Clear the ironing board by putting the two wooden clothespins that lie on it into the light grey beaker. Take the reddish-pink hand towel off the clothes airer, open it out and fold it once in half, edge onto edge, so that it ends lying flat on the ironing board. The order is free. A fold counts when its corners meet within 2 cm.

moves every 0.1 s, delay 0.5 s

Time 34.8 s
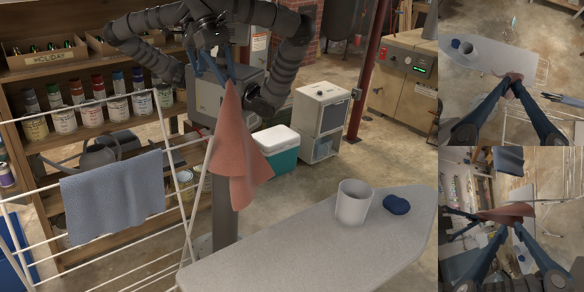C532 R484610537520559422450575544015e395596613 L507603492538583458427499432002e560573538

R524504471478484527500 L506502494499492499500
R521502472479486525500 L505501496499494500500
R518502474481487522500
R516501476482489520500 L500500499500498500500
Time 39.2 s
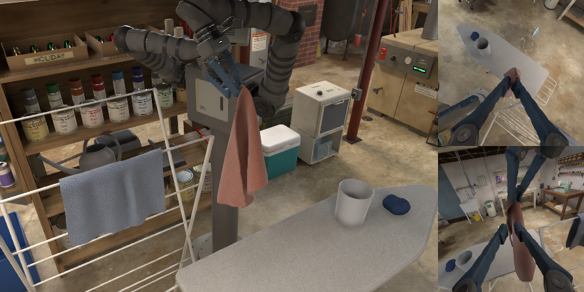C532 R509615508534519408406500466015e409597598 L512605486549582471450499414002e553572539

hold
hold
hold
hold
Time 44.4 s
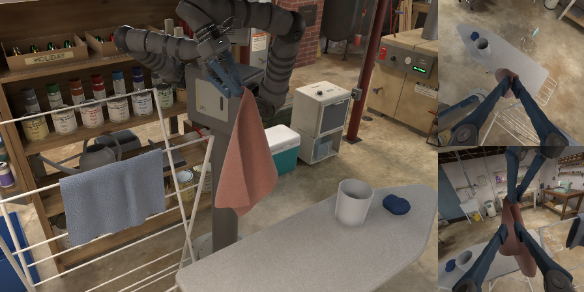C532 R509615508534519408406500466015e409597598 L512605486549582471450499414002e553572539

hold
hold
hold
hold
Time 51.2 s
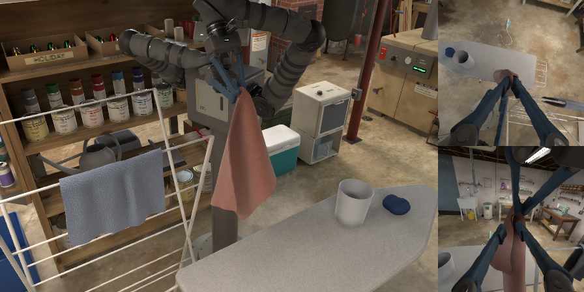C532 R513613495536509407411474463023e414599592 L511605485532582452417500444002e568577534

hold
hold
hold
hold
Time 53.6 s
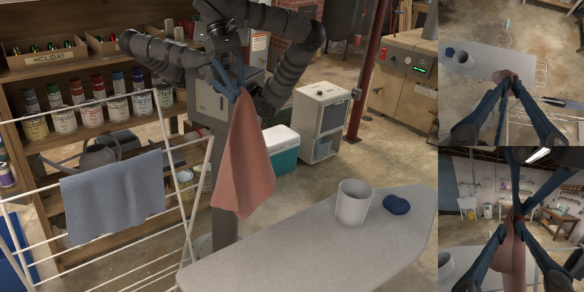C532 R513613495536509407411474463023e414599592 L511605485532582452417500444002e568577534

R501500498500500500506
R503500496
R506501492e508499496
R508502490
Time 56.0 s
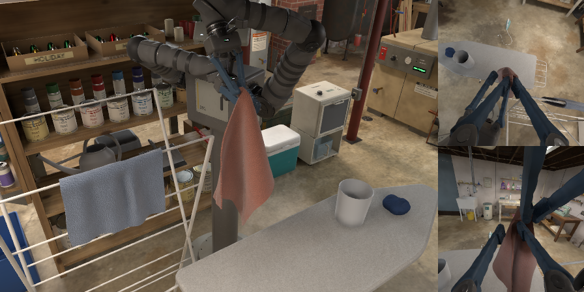C532 R520615484536509407411474463029e423602584 L511605485532582452417499444002e568577534

hold
hold
hold
hold
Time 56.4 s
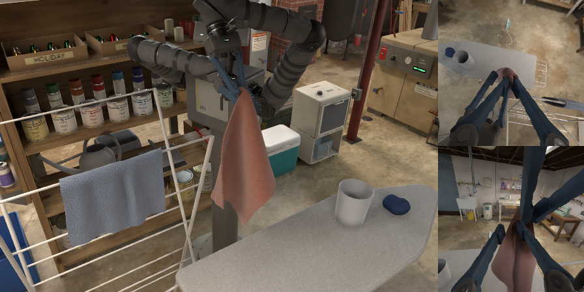C532 R520615484536509407411474463029e423602584 L511605485532582452417499444002e568577534

hold
hold
hold
hold
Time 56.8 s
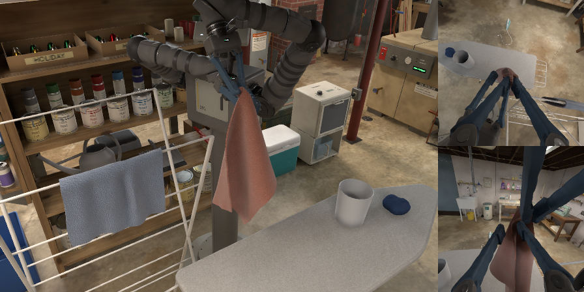C532 R520615484536509407411474463029e423602584 L511605485532582452417499444002e568577534

hold
hold
hold
hold
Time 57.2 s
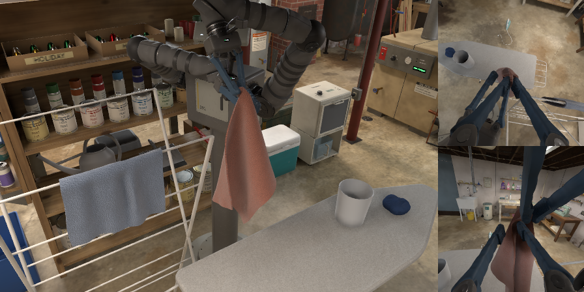C532 R520615484536509407411474463029e423602585 L511605485532582452417499444002e568577534

hold
hold
hold
hold
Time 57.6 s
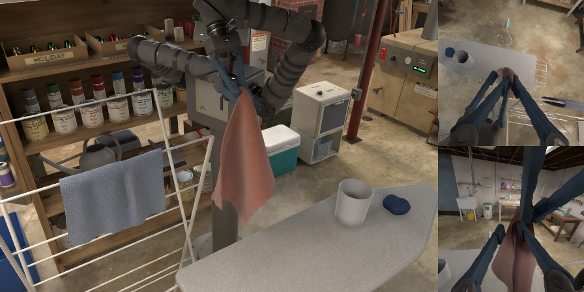C532 R520615484536509407411474463029e423602585 L511605485532582452417499444002e568577534

hold
hold
hold
hold
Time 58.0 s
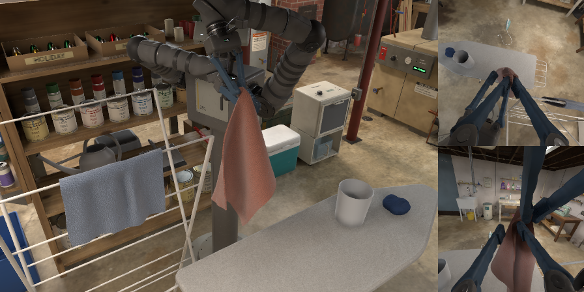C532 R520615484536509407411474463029e423602584 L511605485532582452417499444002e568577534

hold
hold
hold
hold
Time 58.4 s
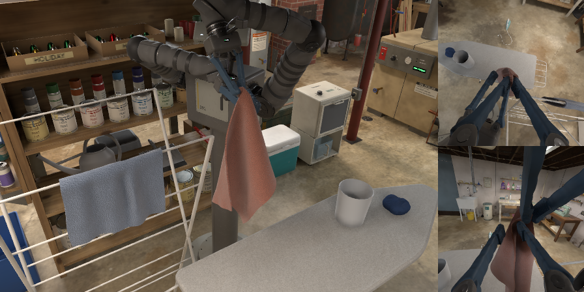C532 R520615484536509407411474463029e423602584 L511605485532582452417499444002e568577534

hold
hold
hold
hold
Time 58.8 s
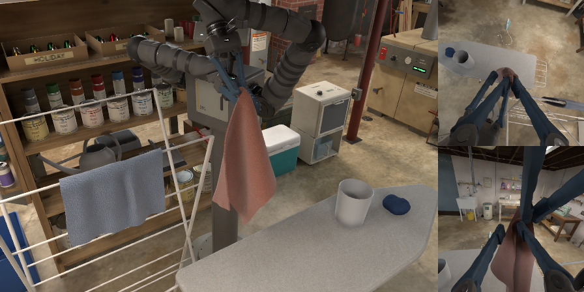C532 R520615484536509407411474463029e423602584 L511605485532582452417499444002e568577534

hold
hold
hold
hold
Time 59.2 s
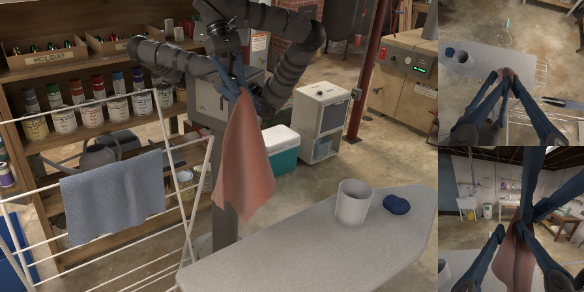C532 R520615484536509407411474463029e423602584 L511605485532582452417499444002e568577534

hold
hold
hold
hold
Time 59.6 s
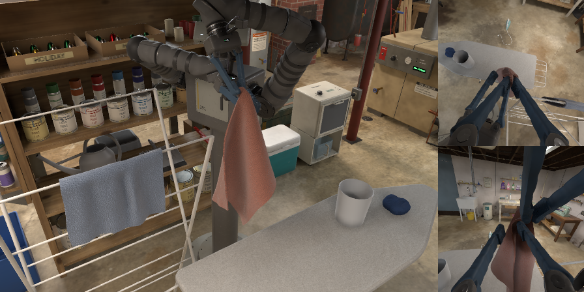C532 R520615484536509407411474463029e423602584 L511605485532582452417499444002e568577534

hold
hold
hold
hold
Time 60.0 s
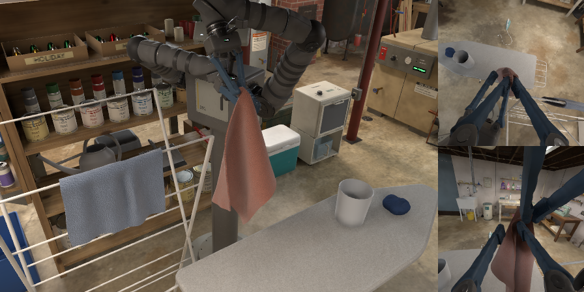C532 R520615484536509407411474463029e423602584 L511605485532582452417499444002e568577534

hold
hold
hold
R500500500500500500496
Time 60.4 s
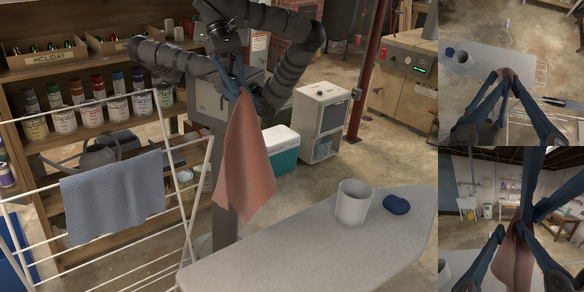C532 R520615484536509407411474463029e423602584 L511605485532582452417499444002e568577534

R501502500500500499500e502498501
R501504500501500499500e502499500
R503509500502500498500
R504512500503500498500
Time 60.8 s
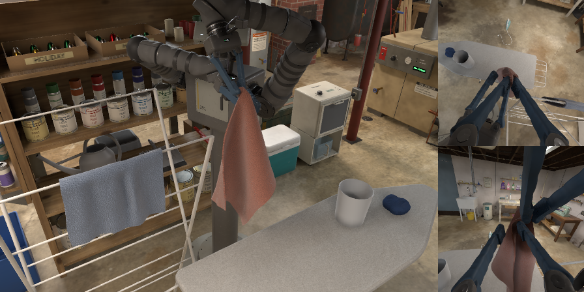C532 R520615484536509407411474463029e423602584 L511605485532582452417499444002e568577534

R505515500504500497500
R505514500503499497500
R505512500503499497500
R503509500
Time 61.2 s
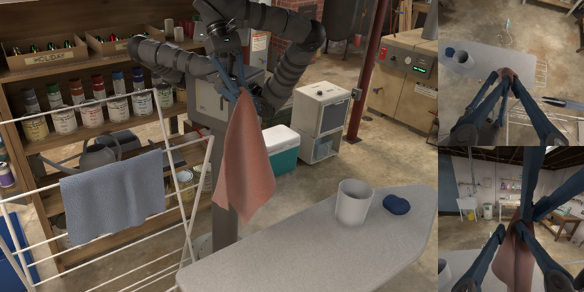C532 R520617484536509407411475462025e424602584 L511605486532582452417499444002e568577534

R502505500
hold
hold
hold
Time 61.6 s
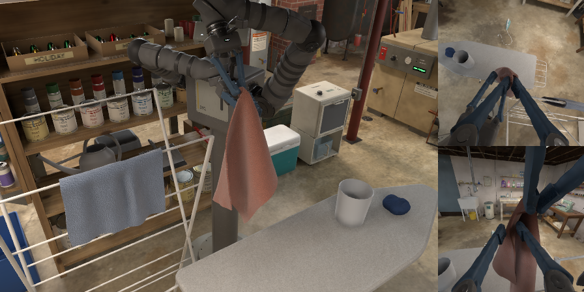C532 R522621484537511408410480461025e424605582 L511605486532582452417499444002e568577534

hold
hold
hold
hold
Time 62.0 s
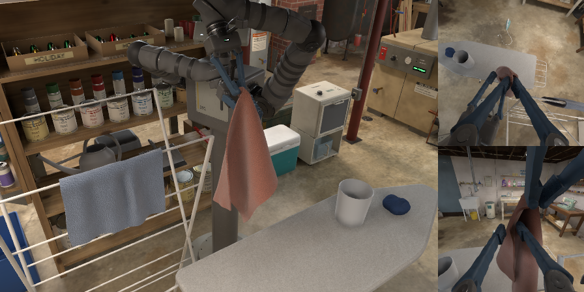C532 R522622484538512408410481461025e424606582 L511605485532582452417499444002e568577534

hold
hold
hold
hold
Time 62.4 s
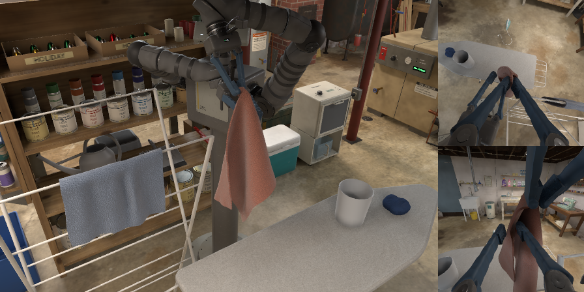C532 R522623484538512408410481461025e424606582 L511605485532582452417499444002e568577534

hold
hold
hold
hold
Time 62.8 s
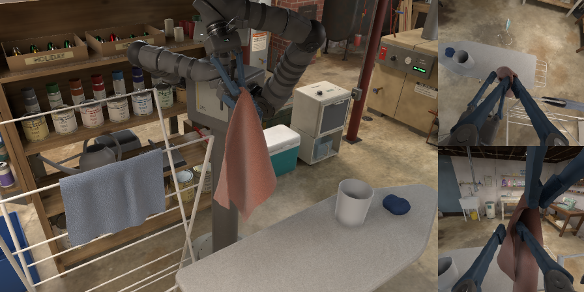C532 R522623484538512408410481461025e424606582 L511605485532582452417499444002e568577534

hold
hold
hold
hold
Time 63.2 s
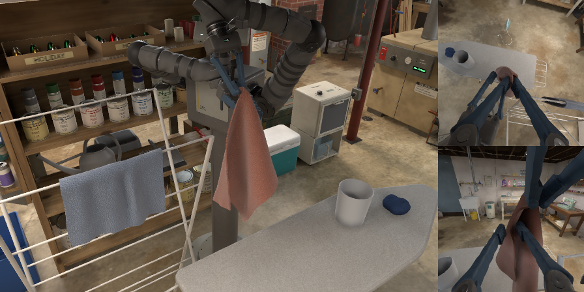C532 R522623484538512408410481461025e424606582 L511605485532582452417499444002e568577534

hold
hold
hold
hold
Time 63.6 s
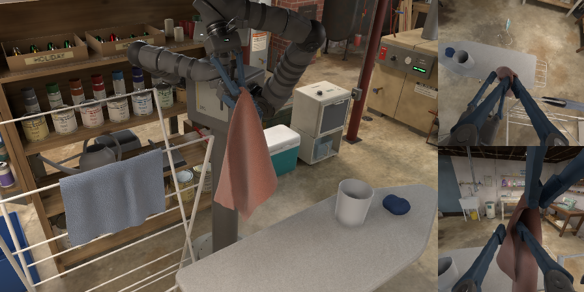C532 R522622484538512408410481461025e424606582 L511605485532582452417499444002e568577534

hold
hold
hold
Re504492504
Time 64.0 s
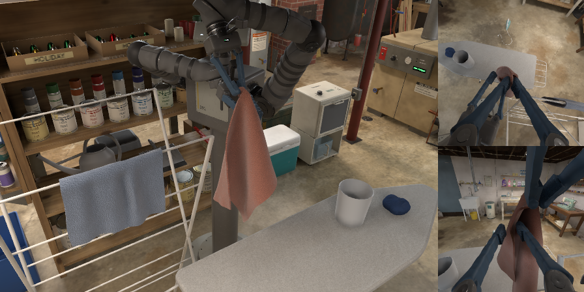C532 R522623484538512408410481461025e424606582 L511605485532582452417499444002e568577534

Re509481510
R501500500e515471516
Re519467520
Re522466521
Re523468521
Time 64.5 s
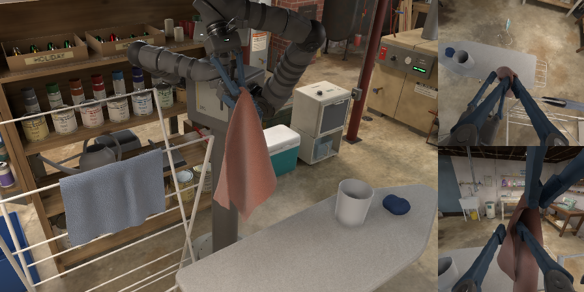C532 R522623484538512408410481461025e424606582 L511605485532582452417499444002e568577534

R499500500
hold
hold
hold
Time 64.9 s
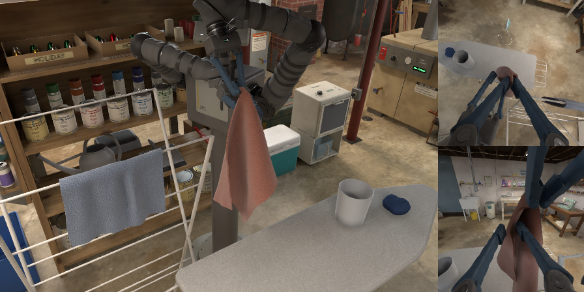C532 R523623484538512408410481461025e429596587 L511605485532582452417499444002e568577534

hold
hold
R500502500501500500490
R501505500502500499500
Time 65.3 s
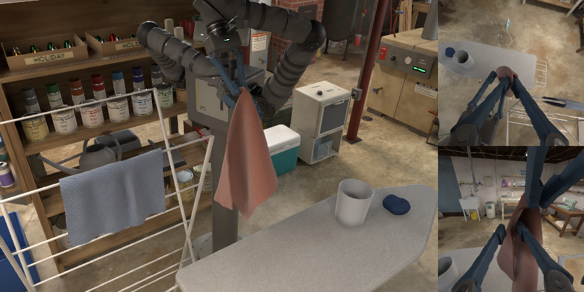C532 R523623484538512408410481461025e433591591 L511605485532582452417499444002e568577534

R501510501504499499500e502499500
R501514501506499499500
R502520501507499499496
R503524501509499498500
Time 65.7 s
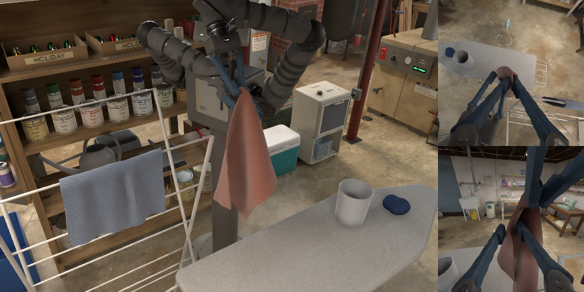C532 R522623484538512408410481461025e433591591 L511605485532582452417499444002e568577534

R503529501510498498500
R503532501510498499500e501506494
R502535502510498500500e503505494
R503537502511499500500e506504494
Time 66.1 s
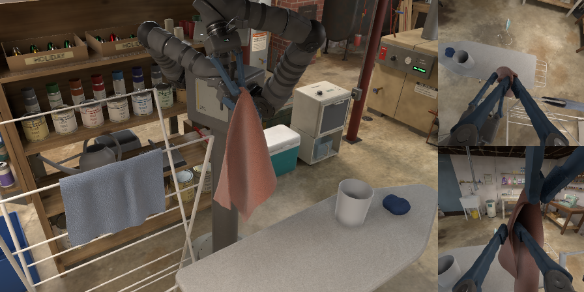C532 R523626484539516409410484459014e434591591 L511605486532582452417499444002e568577534

R502538502511499500500e506505494
R502537502511500500500
R502538502510500501500
R502537502510500502500
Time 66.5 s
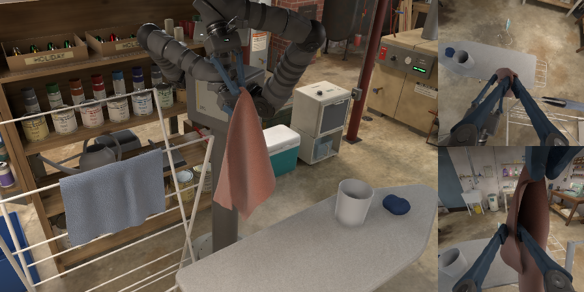C532 R524636484541525412411490456014e434593588 L511605486532582452417499444002e568577534

R501534501509500502500e510504494
R501530501508500501500e510503495
R501523501506500501500e506504496
R500516501505500501500e502505496
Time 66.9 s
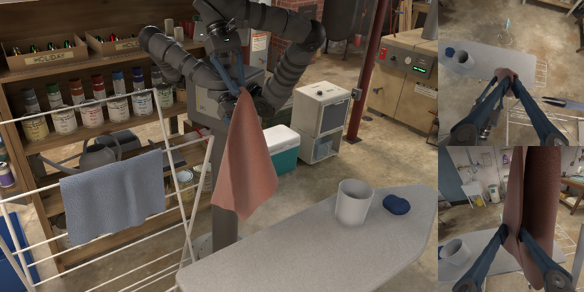C532 R525648485541535416411496454014e436595586 L511605485532582452417499444002e568577534

R500510501e500504497
Re500502498
hold
R500500500
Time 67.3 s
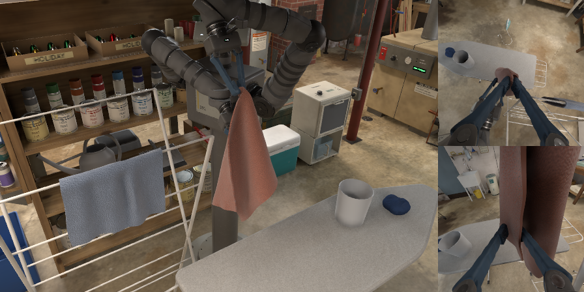C532 R525659485541544420411499454014e438597584 L511605485532582452417499444002e568577534

hold
hold
hold
hold
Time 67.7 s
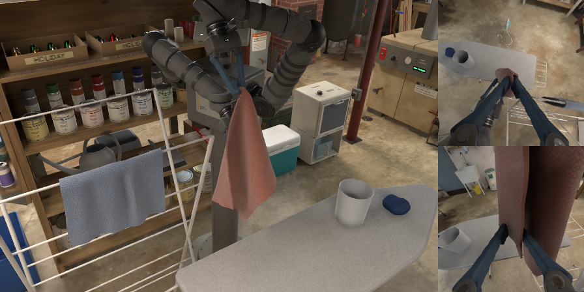C532 R525663486540547422411500454014e438598583 L511605485532582452417499444002e568577534

hold
hold
hold
hold
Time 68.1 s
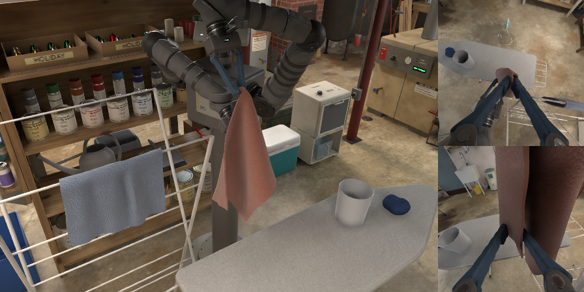C532 R525663486540547422411500454014e438598583 L511605485532582452417499444002e568577534

hold
hold
hold
hold
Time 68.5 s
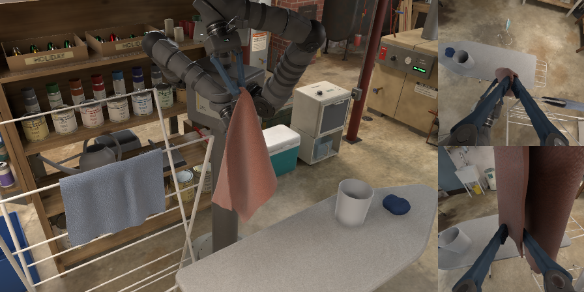C532 R525663486540547422411500454014e438598583 L511605485532582452417499444002e568577534

hold
hold
hold
hold
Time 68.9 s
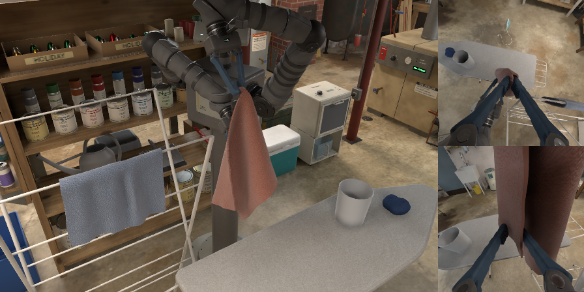C532 R525663486540547422411500454014e438598583 L511605485532582452417499444002e568577534

hold
hold
hold
hold
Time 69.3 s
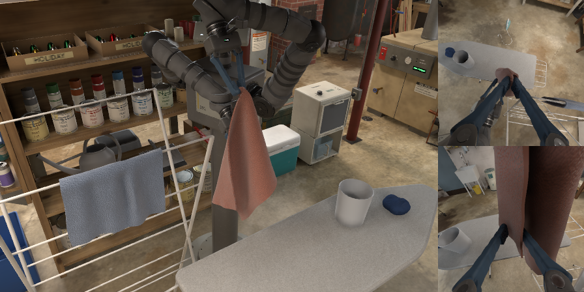C532 R525663486540547422411500454014e438598583 L511605485532582452417499444002e568577534

hold
hold
hold
hold
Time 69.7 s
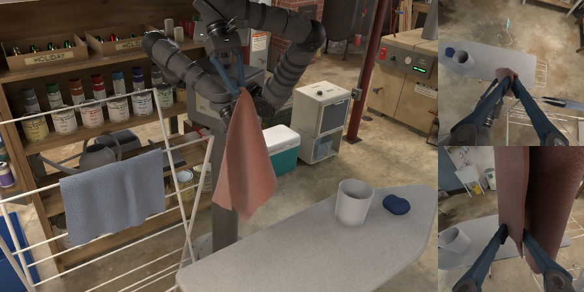C532 R525663486540547422411500454014e438598583 L511605485532582452417499444002e568577534

hold
hold
hold
hold
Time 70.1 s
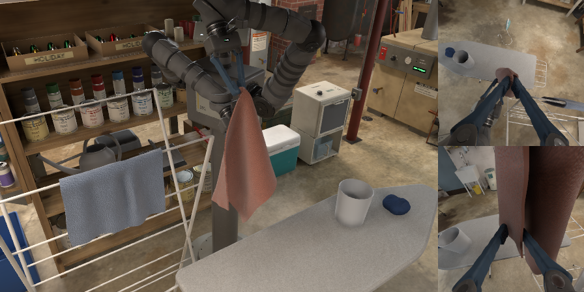C532 R525663486540547422411500454014e438598583 L511605485532582452417499444002e568577534

hold
hold
hold
hold
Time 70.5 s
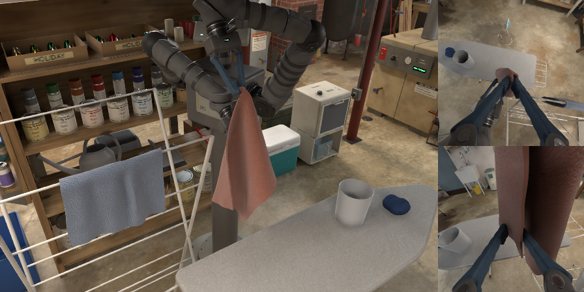C532 R525663486540547422411500454014e438598583 L511605485532582452417499444002e568577534

R499501502
R498502504
R496504508
R494506511
